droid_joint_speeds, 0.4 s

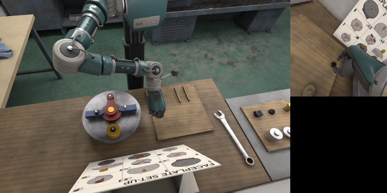R joints 86 33 -114 120 35 -76 106, 479 -33 35, 0 0 -100, 100 -6 0, 15, tips 15 26 124, 15 68 125, 7 43 74, -10 40 66, -22 39 59. Torso joints 751. Base. Camera 840 -230 734, -55 19 -82, 30 95 2

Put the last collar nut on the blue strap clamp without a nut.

[-0.09, -0.03, -0.04, -0.08, -0.10, 0.05, 0.04, 0.84, 0.000, 0.000, 0.000, 0.000, 0.000, 0.000, 0.000, 0.000, 0.000, 0.000, 0.000, 0.000, 0.000, 0.000, 0.000, 0.001, 0.000, 0.000, 0.000]
